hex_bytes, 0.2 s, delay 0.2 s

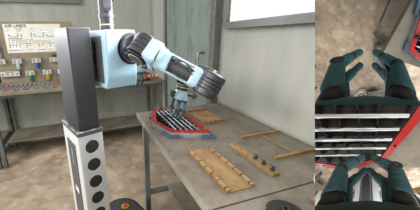R 83 379 1062, -24 97 -9, 31 -1 -95, 8, tips 18 -11 131, 19 13 131, -19 5 131, -19 -7 131. L -144 304 1486, 0 100 0, 62 0 -79, 20, tips 19 18 131, 19 -18 131, -19 -18 131, -19 18 131. Base. Camera 467, -1 29 96, 100 2 0

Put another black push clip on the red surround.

7075F0841800800800FFF8008177FB8007DA7F98007DE7F780082C7E4800800800800800800D14800800800800800800800800800800800800800800800
